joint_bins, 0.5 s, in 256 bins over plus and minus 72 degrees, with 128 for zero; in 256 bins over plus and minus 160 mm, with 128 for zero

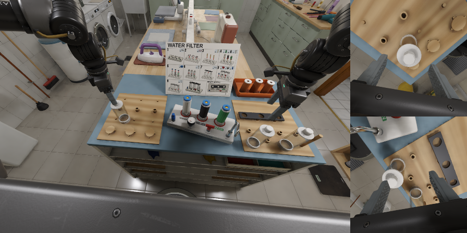R joints 127 46 -123 116 -74 20 -98, 469 -342 1091, 0 0 -100, 96 -28 0, 74. L joints 121 40 -122 108 -72 19 94, 507 319 1071, 0 -1 -100, -87 -50 0, 77. Torso joints 779. Camera 123 6 1466, 59 5 -80, 9 -100 0

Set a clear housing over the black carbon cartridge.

140 150 116 125 118 125 103 178 128 128 128 128 128 128 128 178 129
